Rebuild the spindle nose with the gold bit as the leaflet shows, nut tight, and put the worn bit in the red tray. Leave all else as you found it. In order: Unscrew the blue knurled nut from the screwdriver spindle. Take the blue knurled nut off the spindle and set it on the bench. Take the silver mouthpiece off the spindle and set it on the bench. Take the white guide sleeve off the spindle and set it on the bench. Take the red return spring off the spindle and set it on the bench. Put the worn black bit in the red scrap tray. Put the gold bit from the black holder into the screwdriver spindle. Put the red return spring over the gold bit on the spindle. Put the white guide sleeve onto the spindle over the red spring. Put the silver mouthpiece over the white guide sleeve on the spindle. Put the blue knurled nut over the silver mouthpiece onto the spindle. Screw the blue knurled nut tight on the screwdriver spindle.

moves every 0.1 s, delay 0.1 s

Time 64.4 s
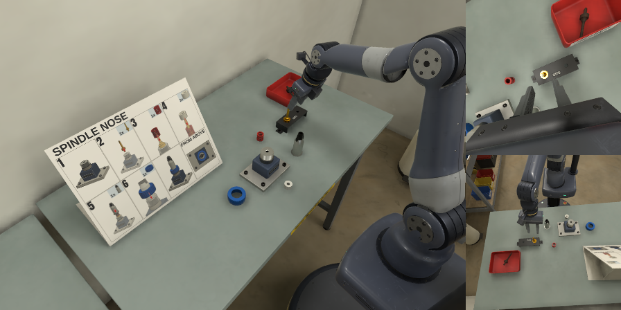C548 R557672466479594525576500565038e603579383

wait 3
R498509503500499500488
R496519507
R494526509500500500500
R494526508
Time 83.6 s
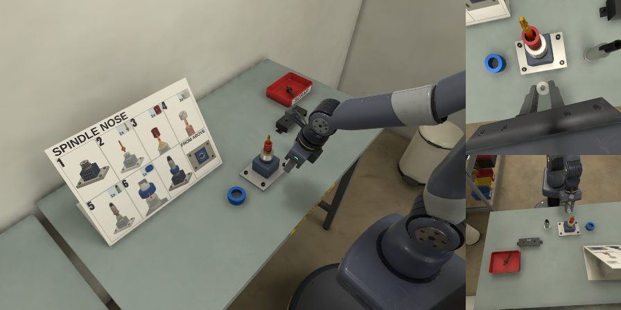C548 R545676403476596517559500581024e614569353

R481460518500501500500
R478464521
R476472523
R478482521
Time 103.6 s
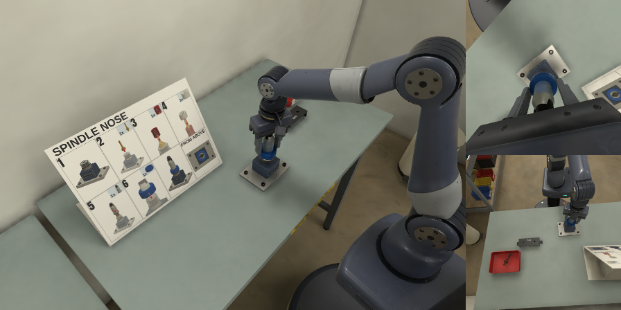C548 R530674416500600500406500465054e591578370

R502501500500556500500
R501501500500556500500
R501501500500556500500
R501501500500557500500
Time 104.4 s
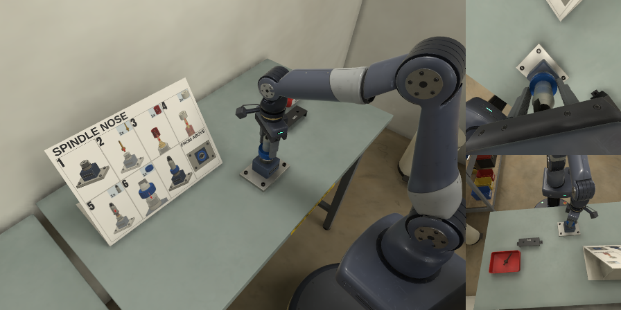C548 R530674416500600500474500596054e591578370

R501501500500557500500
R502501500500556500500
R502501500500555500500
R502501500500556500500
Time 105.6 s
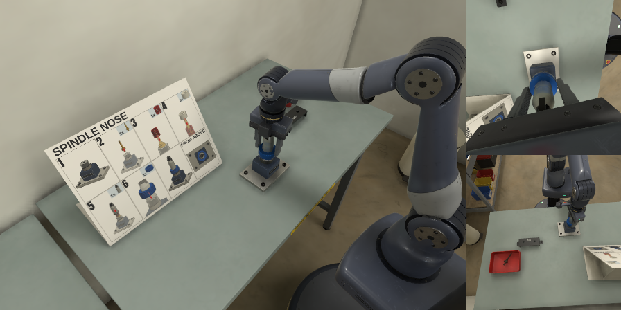C548 R530675415500600500579500438054e591578370

R502500500500556500500
R502500500500556500500
R502500500500555500500
R502500500500551500500
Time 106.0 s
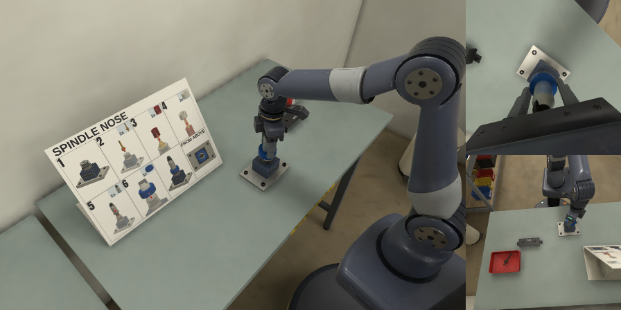C548 R530675415500600500507500400054e591578370

R502500500500532500500
R502500500500512500500
hold
hold
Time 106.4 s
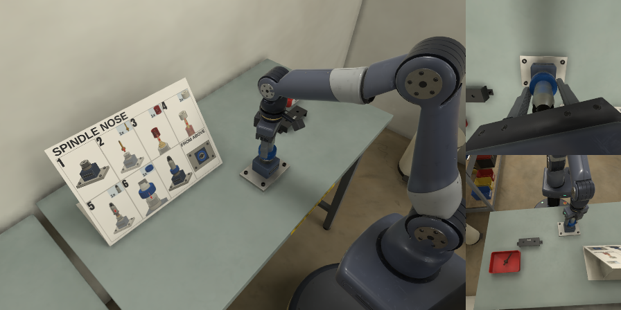C548 R530675416500600500459500409054e591578370

R502500500500499499514
R502500500500499499511
R501499500500500500500
hold
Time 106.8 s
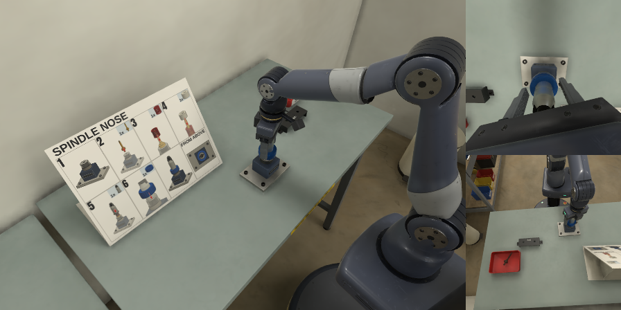C548 R530675416501600500459500409065e591578370

R501499500500496501500
R501499500500476500500
R501499500500456500500
R500499500500447500500
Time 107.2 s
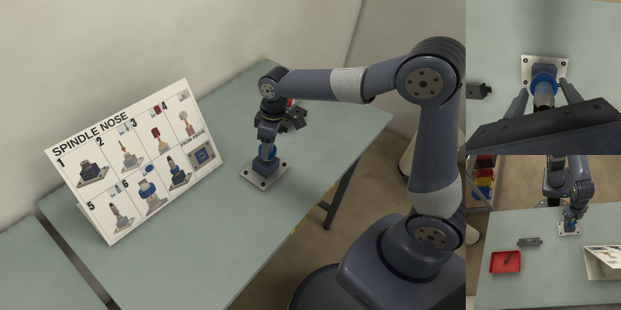C548 R530675416500600500473500404065e591578370

R501498500500446500500
R501499499500445500500
R501499500500445500500
R501499500500445500500
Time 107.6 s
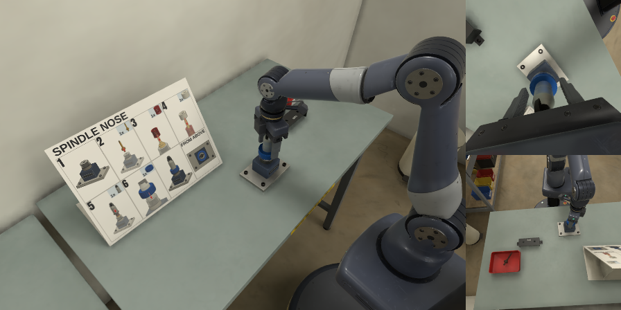C548 R530674415501600500542500409065e591578370

R501499500500445500500
R501500500500445500500
R501500500499445500500
R501499500499445500500
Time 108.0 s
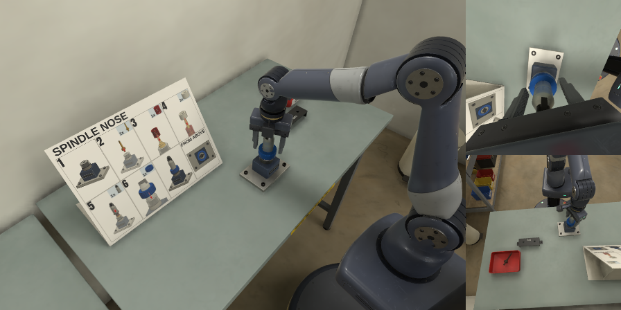C548 R531674416500600501598500481065e591577370

R500499500500445500500
R500499500500445500500
R501500500500446500500
R501499500500445500500
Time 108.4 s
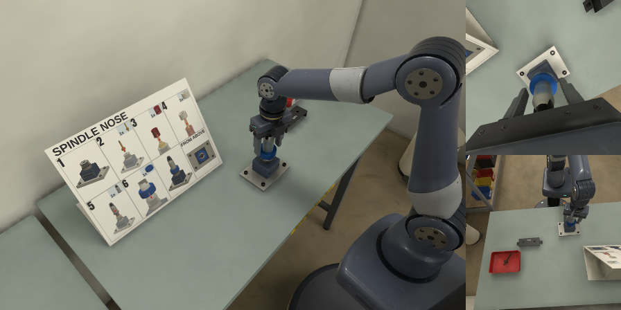C548 R531674416500600500580500560065e591578370

R501499500500445500500
R501499500500445500500
R501500500500445500500
R501499500500445500500
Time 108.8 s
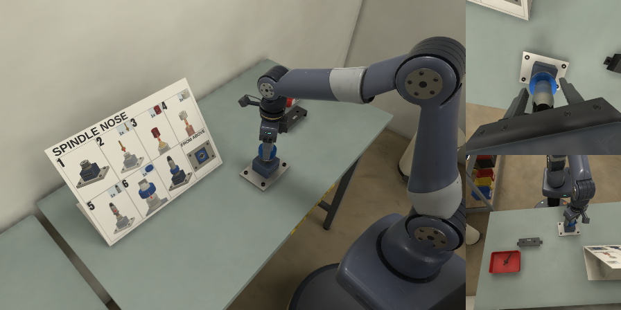C548 R531674416500600500510500599065e591578370

R501499500500445500500
R501499500500444500500
R501500499500445500500
R501500499500445500500
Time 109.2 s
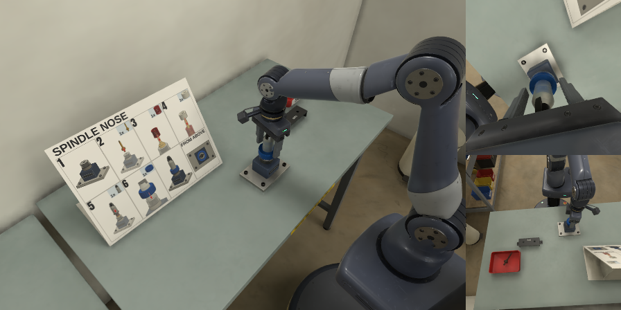C548 R530674416500600500433500575065e591578370

R501499500500446500500
R501499500500445500500
R501500500500445500500
R501500500500445500500
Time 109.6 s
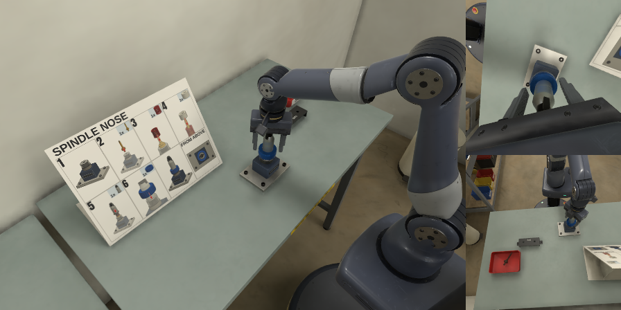C548 R530674416500600500400500500065e591578370

R501500500500449500500
R501500500500468500500
hold
hold
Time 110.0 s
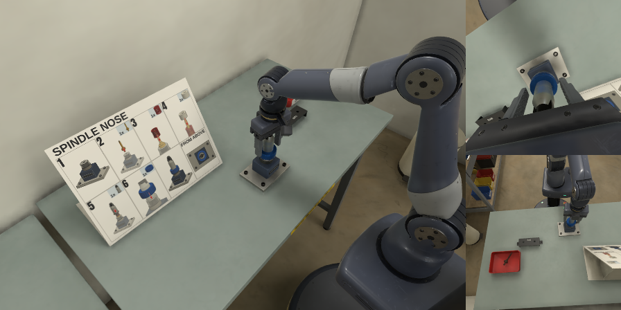C548 R530674416500600500422501437065e591578370

hold
R501500500500500500476
hold
hold
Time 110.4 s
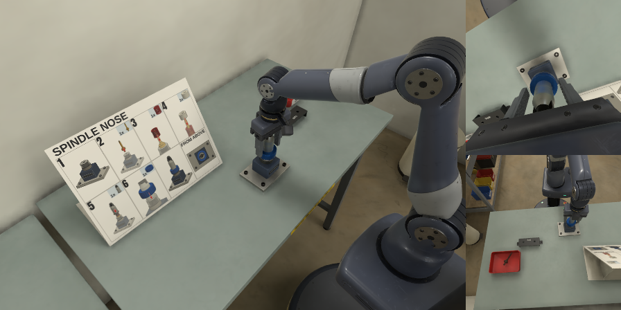C548 R530674416501600500423501436063e591578370

R501499500
hold
hold
R501499500500512500500
R501499500500534500500
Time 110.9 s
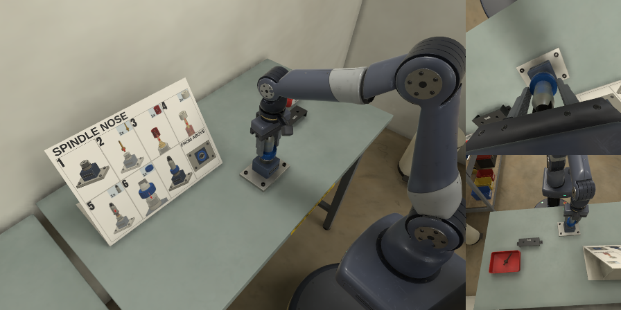C548 R530675416500600500423500436054e591578370

R501499500500550500500
R501499500500554500500
R501499500500555500500
R501499500500556500500
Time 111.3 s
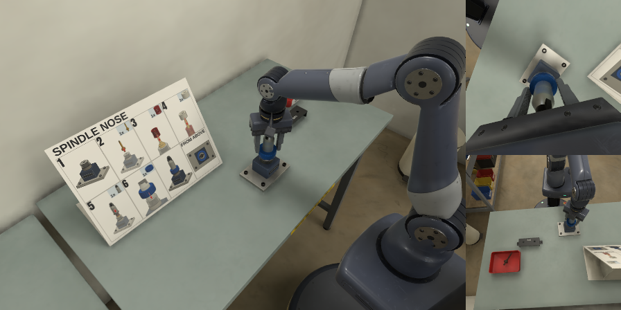C548 R530675416500600500400500495054e591578370

R501499500500556500500
R501499500500556500500
R501499500500554500500
R502499500500555500500
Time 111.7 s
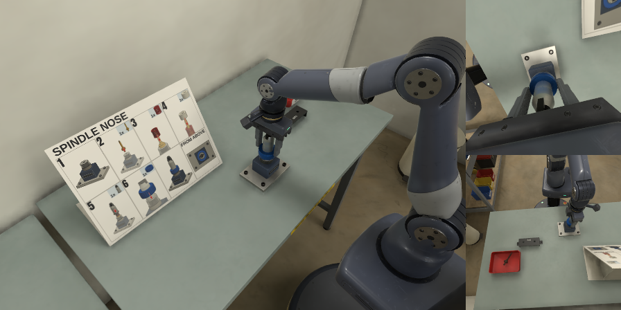C548 R530675416500600500429500571054e591578370

R502499500500555500500
R502499500500555500500
R502499500500555500500
R502499500500555500500
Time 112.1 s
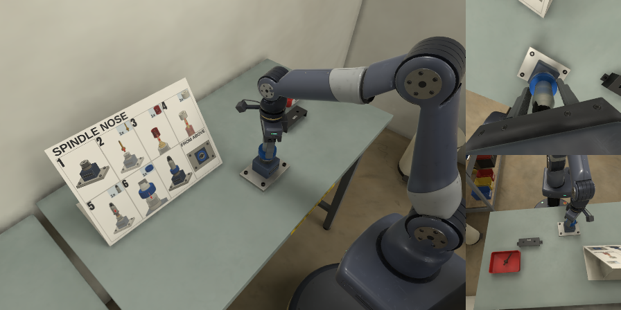C548 R530675416500600500494500600054e591578370

R501499500500556500500
R502499500500555500500
R502499500500554500500
R502499500500554500500
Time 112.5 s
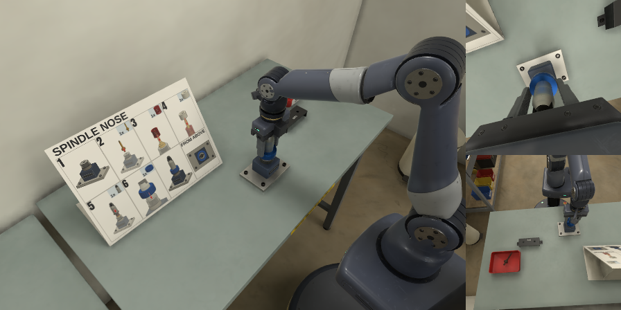C548 R530675416500600500578500563054e591578370

R502499500500555500500
R502499500500555500500
R502499500500555500500
R502499500500555500500
